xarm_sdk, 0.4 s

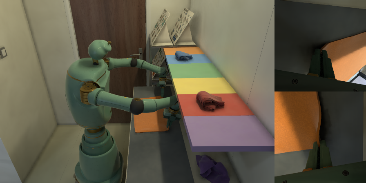R 578 -210 888, -20 1 -98, 98 0 -20, 3. L 575 204 884, -4 -58 -81, -21 -79 58, 3. Base. Camera 414 -1299 1767, -3 87 -49, 100 2 -3
right.set_servo_cartesian([578.1, -209.9, 887.8, -168.5, -0.8, 89.9])
right.set_gripper_position(23)
left.set_servo_cartesian([575.2, 203.7, 883.6, 144.5, -4.9, -11.1])
left.set_gripper_position(20)
base.move(0.0, 0.0, 0.0)

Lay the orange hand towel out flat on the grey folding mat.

right.set_servo_cartesian([601.7, -209.4, 872.3, -168.3, -0.1, 89.9])
right.set_gripper_position(27)
left.set_servo_cartesian([599.1, 204.4, 872.8, 145.0, -1.9, -7.5])
left.set_gripper_position(25)
base.move(0.1, 0.0, 0.0)
